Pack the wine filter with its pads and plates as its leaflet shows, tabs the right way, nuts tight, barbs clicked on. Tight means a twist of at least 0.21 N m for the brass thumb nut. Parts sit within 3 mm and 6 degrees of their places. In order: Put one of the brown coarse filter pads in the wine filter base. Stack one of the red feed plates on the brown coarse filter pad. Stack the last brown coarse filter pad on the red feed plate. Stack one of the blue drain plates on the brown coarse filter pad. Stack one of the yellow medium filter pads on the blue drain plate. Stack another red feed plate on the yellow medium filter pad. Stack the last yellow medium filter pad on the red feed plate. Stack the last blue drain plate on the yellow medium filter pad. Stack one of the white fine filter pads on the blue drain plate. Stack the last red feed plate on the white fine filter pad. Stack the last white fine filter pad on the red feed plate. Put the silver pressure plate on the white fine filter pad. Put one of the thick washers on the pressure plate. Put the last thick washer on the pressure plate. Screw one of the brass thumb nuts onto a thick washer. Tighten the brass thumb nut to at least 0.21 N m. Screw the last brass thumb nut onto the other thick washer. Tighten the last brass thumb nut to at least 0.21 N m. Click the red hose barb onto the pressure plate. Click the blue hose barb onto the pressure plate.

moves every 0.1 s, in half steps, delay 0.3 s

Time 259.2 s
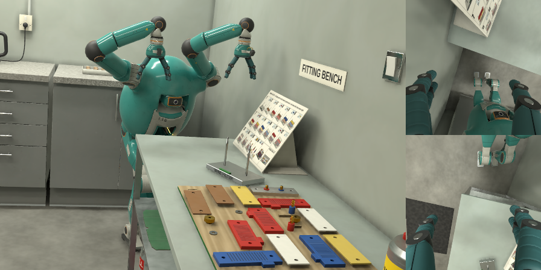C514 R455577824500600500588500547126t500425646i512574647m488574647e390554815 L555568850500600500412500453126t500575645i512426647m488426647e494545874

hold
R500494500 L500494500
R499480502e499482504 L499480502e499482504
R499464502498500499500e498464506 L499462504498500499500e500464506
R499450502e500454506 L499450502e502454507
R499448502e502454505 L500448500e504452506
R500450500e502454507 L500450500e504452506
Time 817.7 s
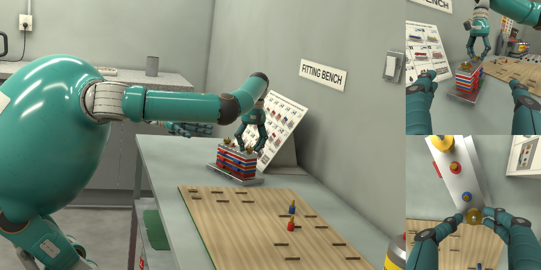C514 R556612687500600500594500533036t500473646i512525646m488526647e524567620 L510612722584509446446500416126t500575645i512426647m488426647e394594784

R500498500500474500500
hold
Rt500504499i500497500m500497500
R500500500500500500500t500506499i500496500m500495500
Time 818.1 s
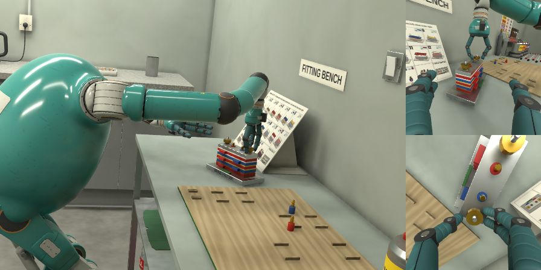C514 R556612686501600500545500589036t500473646i512525646m488526647e524567620 L510612722584509446446500416126t500575645i512426647m488426647e394594784

hold
Rt500504500i500496500m500495500
Rt500504500i500496500m500495500
Ri500496500
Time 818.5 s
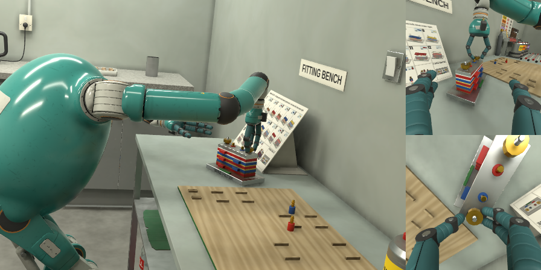C514 R556612686500600500541500591029t500477645i512523646m488523647e524567620 L510612722584509446446500416126t500575645i512426647m488426647e394594784

Rt500502499i500499499m500498499
Rt500505498i500496499m500496498
R500500500500504500500t500508497i500494498m500494498
R500500500500540500500m500494498
R499500502500582500500t500509497i500493498m500493498e500496500
R499500502500604500500
R499500502500610500500
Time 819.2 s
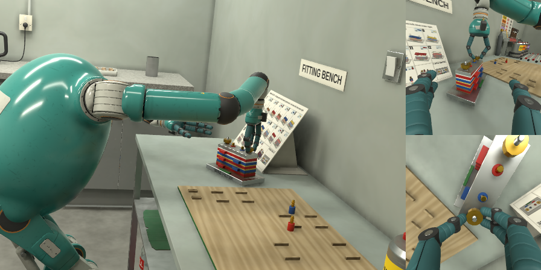C514 R556612686500600500542500591022t500480645i512520646m488519646e524567620 L510612722584509446446500416126t500575645i512426647m488426647e394594784

R499500502500610500500
R499500502500608500500
R501500503500608500500e500498500
R501500503500604500500t500507498i500495499m500495499
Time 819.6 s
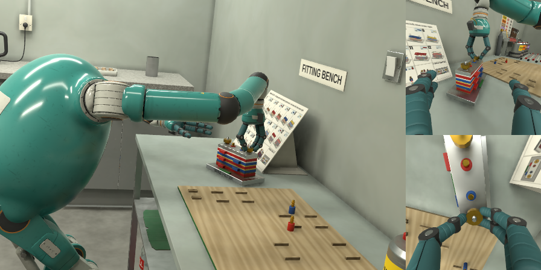C514 R555612687500600500590500543021t500480645i512519646m488519646e524567620 L510612722584509446446500416126t500575645i512426647m488426647e394594784

R502500501500570500500t500503499i500498499m500498499
Rt500499500i500501500m500501500
R500500500t500498500i500502500m500502500
R500500500500500500500t500497500i500504500m500503500
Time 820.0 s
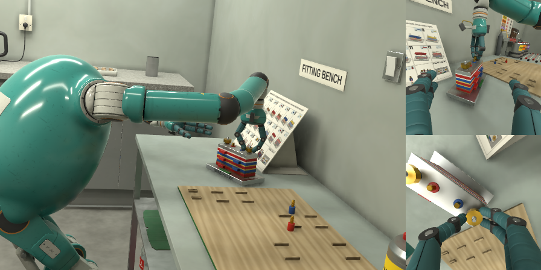C514 R555612687500600500594500466021t500480645i512519646m488518646e524568621 L510612722584509446446500416126t500575645i512426647m488426647e394595784

Rt500496500i500505500m500504500
R500500500m500504500
Rm500504500
R500500500500494500500t500498500
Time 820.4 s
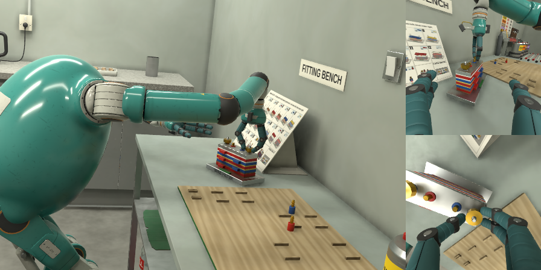C514 R556612687500600500589500454026t500478645i512521646m488521646e524568621 L510612722584509446446500416126t500575645i512426647m488426647e394595784

R500500500500460500500i500501500
R500500500500418500500
R498500499500396500500
R498500499500392500500e500494496
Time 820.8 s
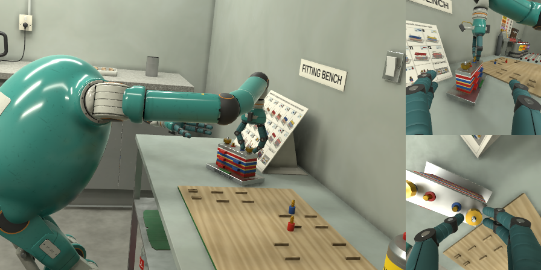C514 R556612687500600500590500456033t500474645i512525646m488525646e524568621 L510612722584509446446500416126t500575645i512426647m488426647e394595784

R501500498500392500500
R503498499500390500500
R503502499500390500500
R501500498500396500500
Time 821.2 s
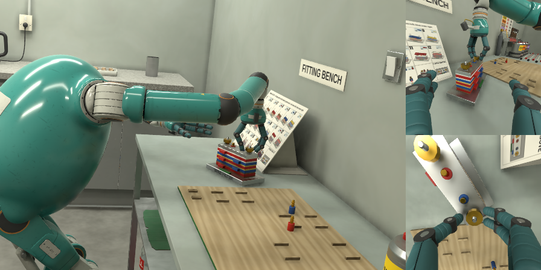C514 R555612687500600500597500523035t500473645i512525646m488526646e524567621 L510612722584509446446500416126t500575645i512426647m488426647e394595784

R501500498500432500500
R500500500500474500500
Re500492500
R500500500500500500500t500503500i500498500m500497500
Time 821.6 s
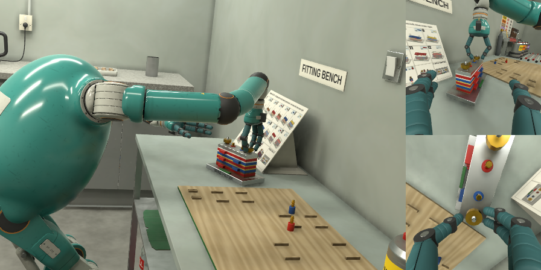C514 R556612687500600500551500586035t500473645i512525646m488526646e524567620 L510612722584509446446500416126t500575645i512426647m488426647e394595784

Rt500504500i500496500m500496500
Rt500504500m500496500
Rt500504500i500496500m500496500
Rt500504500i500496500m500496500
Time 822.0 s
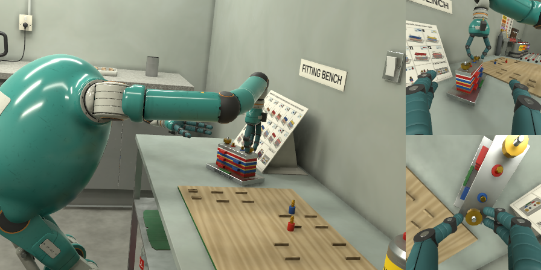C514 R556612687500600500541500591034t500474645i512525646m488525646e524566620 L510612722584509446446500416126t500575645i512426647m488426647e394594784

Rt500504500i500496500m500496500
Rt500501500i500499500m500499500
Rt500504498i500497499m500497499
Rt500508497i500495498m500495498
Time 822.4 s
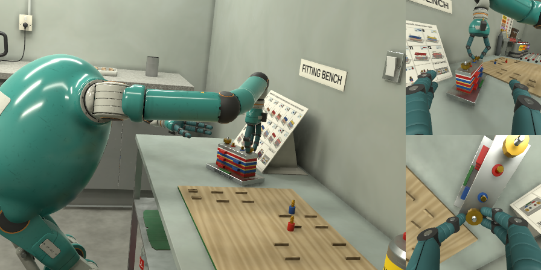C514 R556612687500600500541500591024t500479645i512520646m488520646e524566620 L510612722584509446446500416126t500575645i512426647m488426647e394595784

Ri500494498m500494498
R500500500500504500500t500509497i500493498m500493498
R500500500500540500500
R499500502500582500500
R499498502500604500500
R499498502500608500500
R499498502500610500500e500498500
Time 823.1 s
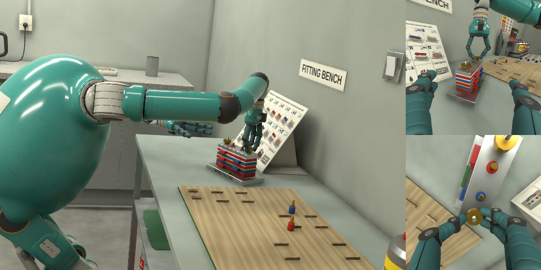C514 R556612687500600500559500581021t500480645i512519646m488518646e524567620 L510612722584509446446500416126t500575645i512426647m488426647e394595784

R499498502500610500500
R499498502500610500500
R499498502500604500500
R500498500501568498500
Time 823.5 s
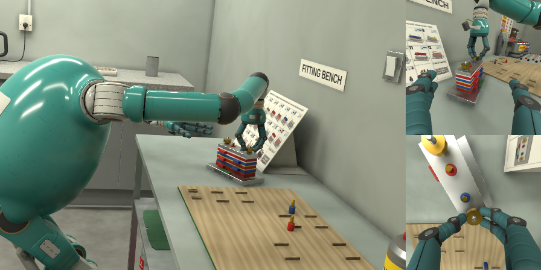C514 R555612687500600500599500514021t500480645i512519646m488518646e524567621 L510612722584509446446500416126t500575645i512426647m488426647e394595784

R500498500501526498500
hold
hold
hold
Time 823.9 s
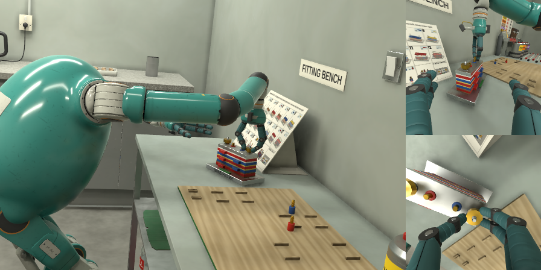C514 R555612687500600500589500455021t500480645i512519646m488518646e524568621 L510612722584509446446500416126t500575645i512426647m488426647e394595784

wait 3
Rt500505499i500497499m500497499
Rt500501500i500499500m500499500
Rt500499500i500501500m500501500
R500498500t500498500i500503500m500503500
Rt500497500i500504500m500504500
Rt500496500i500504500m500504500
R500500500m500504500
Ri500502500
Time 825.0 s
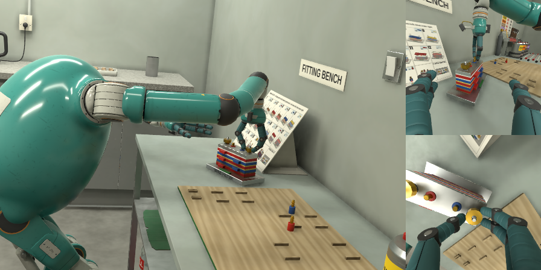C514 R555612687501600500589499455026t500478645i512521646m488521646e524568621 L510612722584509446446500416126t500575645i512426647m488426647e394595784

Rt500498500i500502500m500502500
hold
R500500500500480500500
R500500500500438500500e498492499
R500502500500406500500
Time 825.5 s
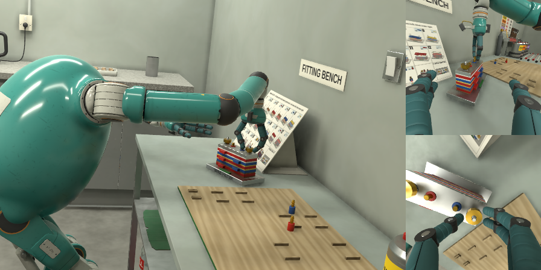C514 R555612687501600500589499455034t500474645i512525646m488525646e524568621 L510612722584509446446500416126t500575645i512426647m488426647e394595784

R500502500500394500500
R499506497499390502500
R501498498500390500500
R501498498500392500500
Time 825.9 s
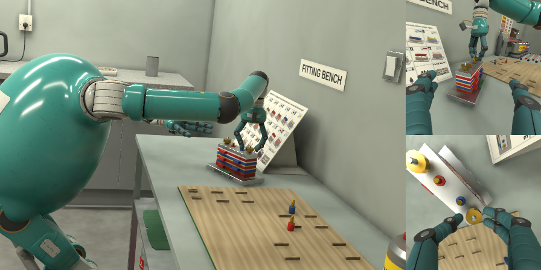C514 R555612687501600500600499503035t500473646i512526646m488525646e524567621 L510612722584509446446500416126t500575645i512426647m488426647e394594784

R500500500500390500500e501492498
R500502500500410500500
R500500500500454500500
hold
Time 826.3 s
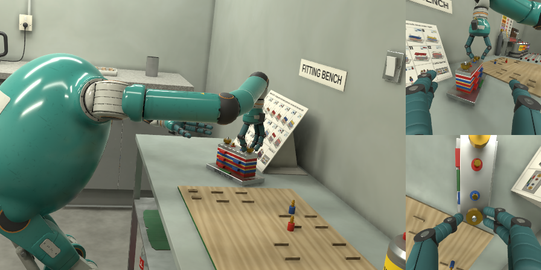C514 R555612687500600500567500575035t500473646i512526646m488525646e524567620 L510612722584509446446500416126t500575645i512426647m488426647e394594784

hold
R500500500500500500500t500505500i500495500m500495500
hold
Rt500505500
Rt500505500i500496500m500495500
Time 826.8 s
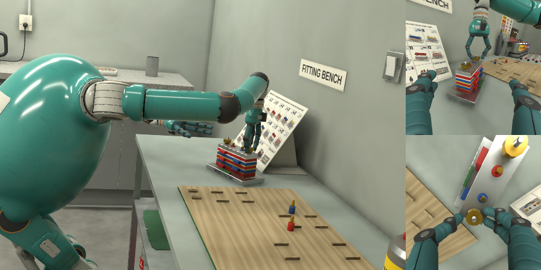C514 R555612687500600500541500591035t500473646i512526646m488525646e524566620 L510612722584509446446500416126t500575645i512426647m488426647e394594784

Rt500501500i500499500m500499500
Rt500504498i500497499m500497499
Rt500507497i500495498m500495498
Rt500508497m500494498
R500498500500520500500t500508498i500495499
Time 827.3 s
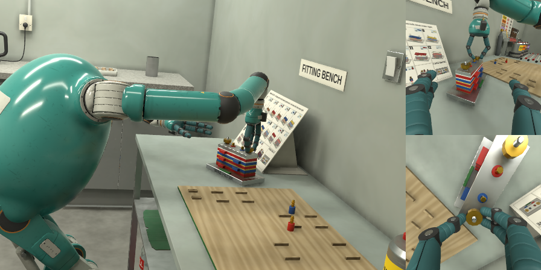C514 R555612687500600500541500591023t500479645i512520646m488520646e524566620 L510612722584509446446500416126t500575645i512426647m488426647e394594784

R500498500500562500500t500506499i500496500m500495499
R500498500500596500500
R499500502500608500500
R499500502500610500500e499498502
R499502502500610500500
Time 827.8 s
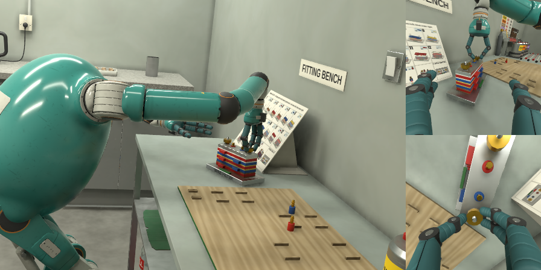C514 R555612687500600500566500575022t500480645i512519646m488519646e524567620 L510612722584509446446500416126t500575645i512426647m488426647e394594784

R499502502500610500500
R499502502500608500500
R500500500500588500500t500504499i500498499m500497499
R500500500500546500500t500501500i500499500m500499500e502496501
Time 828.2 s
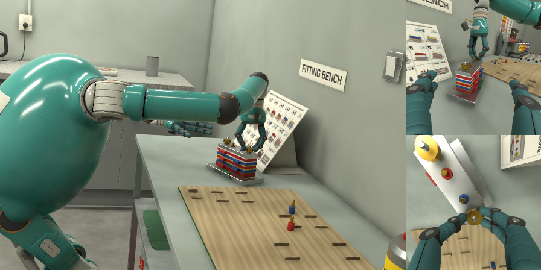C514 R555612687500600500600500504022t500480645i512519647m488519646e524567621 L510612722584509446446500416126t500575645i512426647m488426647e394594784

R500500500500514500500t500498500i500501500m500501500
Rt500497500i500503500m500503500
R500500500t500496500i500504500m500504500
Rt500495500i500506500m500505500
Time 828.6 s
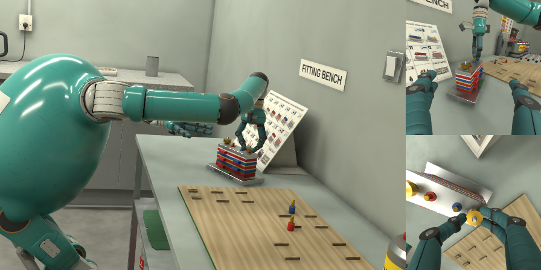C514 R555612687500600500589500455023t500480646i512519647m488520647e524568621 L510612722584509446446500416126t500575645i512426647m488426647e394594784

Ri500504500
hold
hold
hold
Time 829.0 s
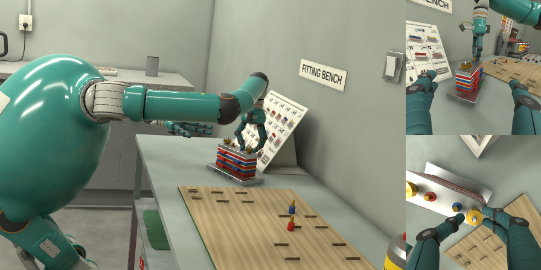C514 R555612687500600500589500454032t500475646i512524647m488524647e524568621 L510612722584509446446500416126t500575645i512426647m488426647e394594784

R500500500500480500500
R500500500500438500500
R501500498500404500500
R501500498500392500500
R501500498500392500500
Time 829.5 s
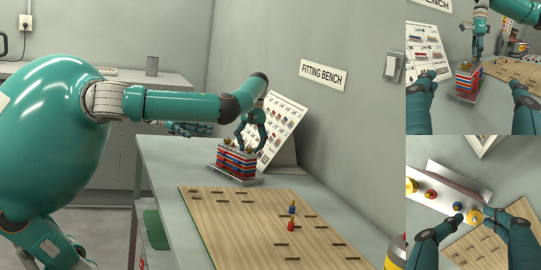C514 R555612687500600500594500465035t500473646i512526647m488526647e524568621 L510612722584509446446500416126t500575645i512426647m488426647e394594784

R501500498500392500500e501490498
R501500498500390500500
R501498498500390500500
R501500498498412499500
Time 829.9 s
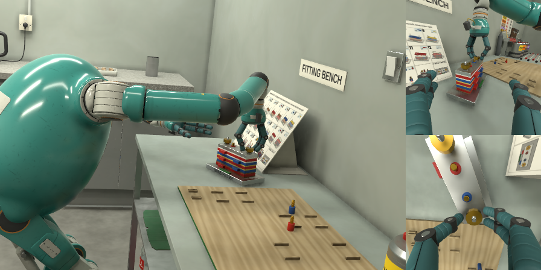C514 R555612687500600500591500542035t500473646i512526647m488526647e524568621 L510612722584509446446500416126t500575645i512426647m488426647e394594784

R500500500500456500500
R499500502500486500500
hold
Rt500506500i500495500m500495500
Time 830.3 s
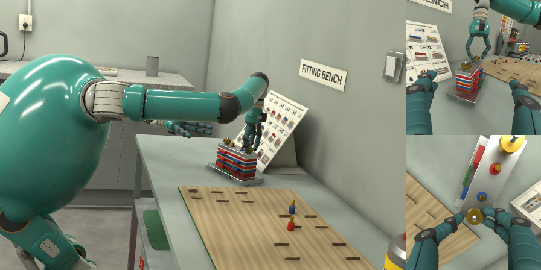C514 R556612686500600500543500590035t500473646i512526647m488526647e524567620 L510612722584509446446500416126t500575645i512426647m488426647e394594784

hold
Rt500506500i500495500m500495500
Rt500504500i500495500m500495500
Rt500503499i500498499m500498499
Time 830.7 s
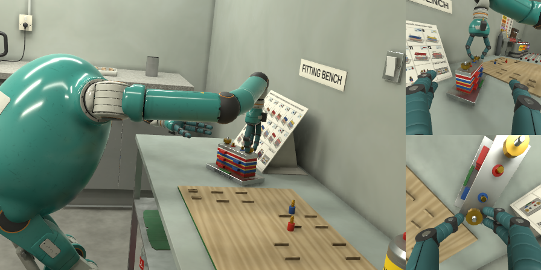C514 R556612687500600500540500591030t500476646i512523647m488524647e524567620 L510612722584509446446500416126t500575645i512426647m488426647e394594784

Rt500506498i500496499m500497499
Rt500510496i500494498m500494498
hold
R500500500500522500500t500510497i500492498m500493498
R500500500500564500500t500510497
R499500502500596500500e500498500
R499500502500606500500
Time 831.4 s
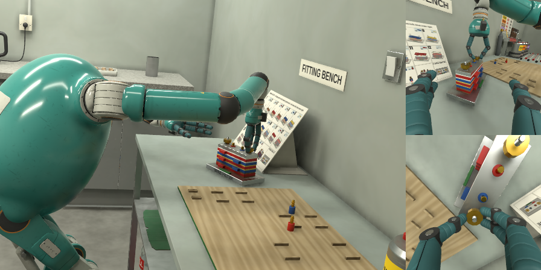C514 R556612687500600500541500591021t500481645i512519647m488519646e524567620 L510612722584509446446500416126t500575645i512426647m488426647e394594784

R501500503500608500500
R501500503500610500500
R501500503500610500500
R501500503500610500500e500498500
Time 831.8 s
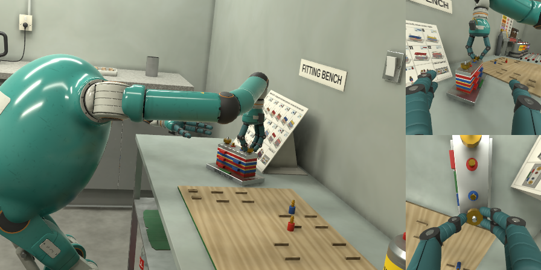C514 R555612687500600500585500552021t500481645i512519647m488519646e524567620 L510612722584509446446500416126t500575645i512426647m488426647e394595784

R500500500501590498500t500506498i500496499m500497499
R500500500501546498500t500501500i500499500m500499500
Rt500499500i500501500m500501500
Rt500497500i500503500m500503500
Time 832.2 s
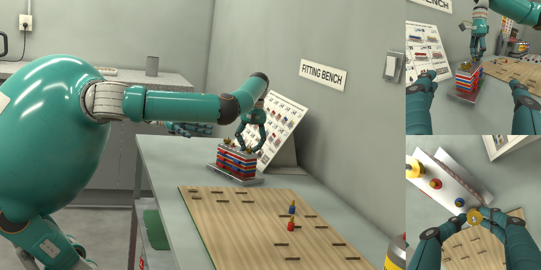C514 R555612687500600500596500474021t500481646i512518647m488519646e524568621 L510612722584509446446500416126t500575645i512426647m488426647e394595784

Rt500496500i500504500m500504500
R500500500t500494500i500506500m500506500
Rm500504500
hold
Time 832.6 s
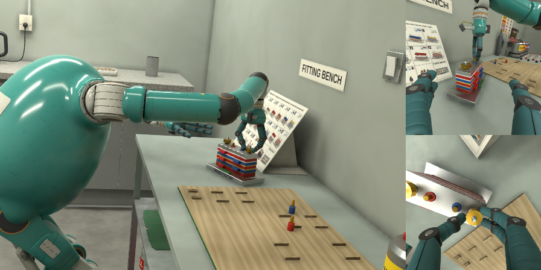C514 R555612687501600500589500455025t500478646i512520647m488520646e524568621 L510612722584509446446500416126t500575645i512426647m488426647e394595784

hold
hold
R500500500500480500500
R500500500500438500500
R500500500500406500500
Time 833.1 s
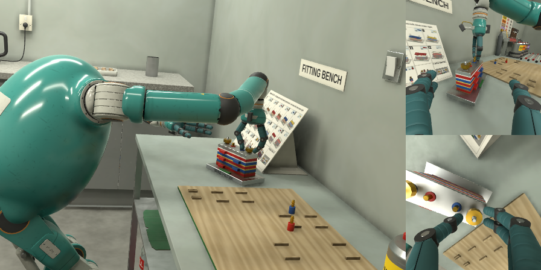C514 R555612687500600500589500455036t500473646i512526647m488526646e524568621 L510612722584509446446500416126t500575645i512426647m488426647e394595784

R501500498500394500500
R501500498500390500500e500494500
R501500498498390499500
R501500498500392500500
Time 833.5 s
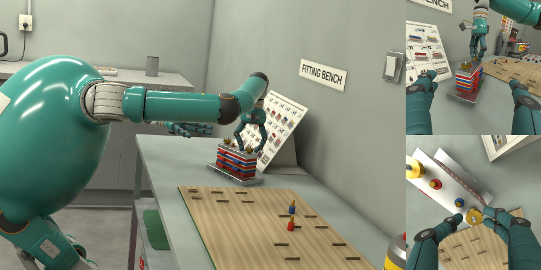C514 R555612687500600500600500493036t500473646i512526647m488526646e524568621 L510612722584509446446500416126t500575645i512426647m488426647e394595784

R501502498499390502500
R503498499500410500500
R500498500500454500500
R500500500
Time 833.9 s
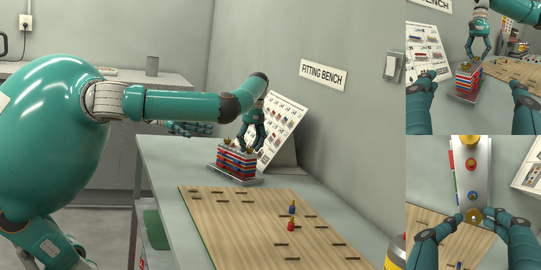C514 R556612687500600500574500567036t500473646i512526647m488526646e524567620 L510612722584509446446500416126t500575645i512426647m488426647e394594784

R500500500500498500500
Rt500506499i500494499m500495500
hold
Rt500506500i500495500m500495500
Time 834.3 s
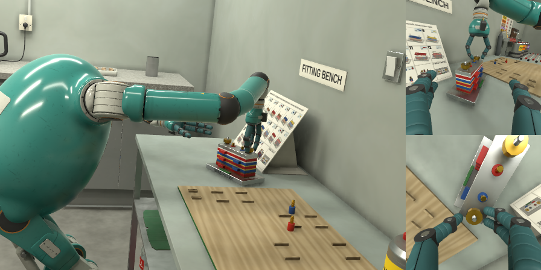C514 R556612687500600500541500591036t500473646i512526647m488526646e524567620 L510612722584509446446500416126t500575645i512426647m488426647e394594784

Rt500505500i500496500m500495500
Rt500501500i500499500m500499500
Rt500504498i500497499m500497499
Rt500507497i500495498m500495498
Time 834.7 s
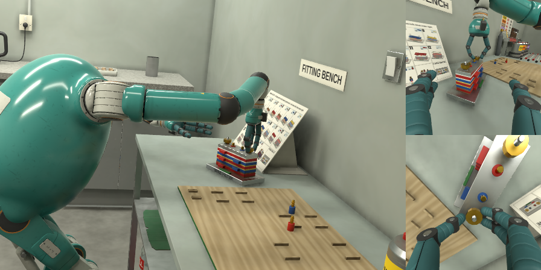C514 R556612687500600500540500591026t500478645i512521646m488521646e524567620 L510612722584509446446500416126t500575645i512426647m488426647e394594784

Rt500509497i500493498m500494498
R500500500500522500500t500509497i500493498m500494498e500492500
R500500500500564500500
R499500502500596500500m500494498
R499500502500608500500
R501500503500608500500
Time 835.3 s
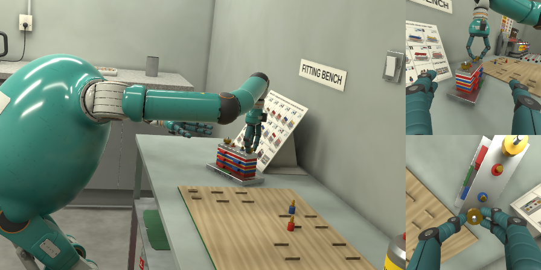C514 R556612687500600500546500589021t500480645i512519646m488519646e524567620 L510612722584509446446500416126t500575645i512426647m488426647e394594784

R499500502500608500500e499500502
R499500502500610500500
R501500503500610500500
R501502503500590500500
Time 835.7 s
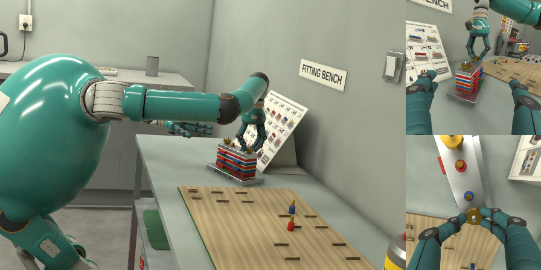C514 R556612687500600500594500534021t500480645i512519646m488518646e524568621 L510612722584509446446500416126t500575645i512426647m488426647e394594784

R502500501500546500500
R502500501
hold
hold
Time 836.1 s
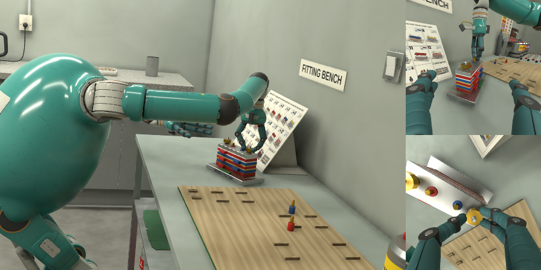C514 R555612687500600500591500460021t500480645i512519646m488518646e524568621 L510612722584509446446500416126t500575645i512426647m488426647e394594784

Rt500505498i500497499m500497499
Rt500501500i500499500m500499500
Rt500499500i500501500m500501500
Rt500498500i500503500m500503500
Rt500497500i500504500m500504500
Rt500497500i500504500m500504500
Rt500497500i500503500
Ri500503500m500502500
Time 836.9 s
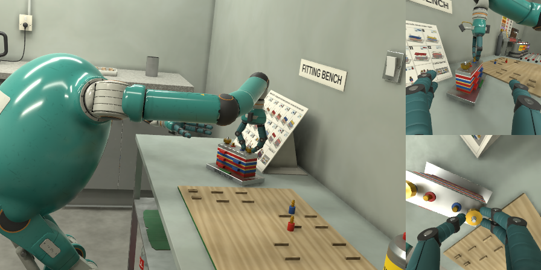C514 R556612687500600500589500455025t500478645i512520646m488520646e524568621 L510612722584509446446500416126t500575645i512426647m488426647e394594784

Rt500498500m500502500
hold
R500500500500484500500
R500500500500452500500e501492496
R499500497500424500500
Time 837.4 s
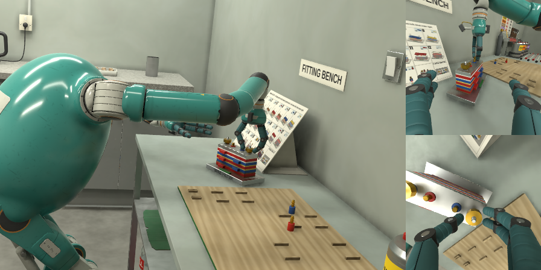C514 R556612687500600500589500455033t500474645i512525646m488524646e524568621 L510612722584509446446500416126t500575645i512426647m488426647e394594784

R499500497500414500500
R500498500500414500500
R500502500500414500500
R500502500500412500500
